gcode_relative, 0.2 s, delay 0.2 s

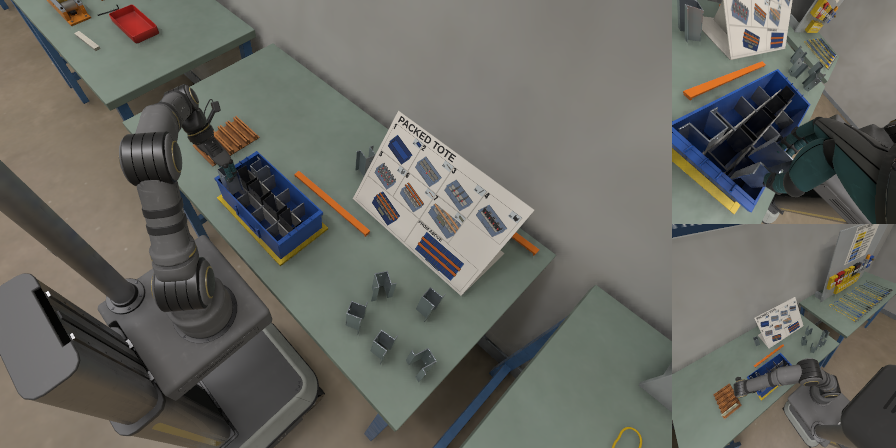R 319 274 155, 3 14 -99, 1 -99 -14, 29, tips 12 18 104, 18 59 105, 3 60 105. Base. Camera 61 -450 1031, 36 39 -85, 74 -67 0

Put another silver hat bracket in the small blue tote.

G91 G1 X0.3 Y-1.8 Z-3.7 A0.0 B0.0 C0.0 S14.3
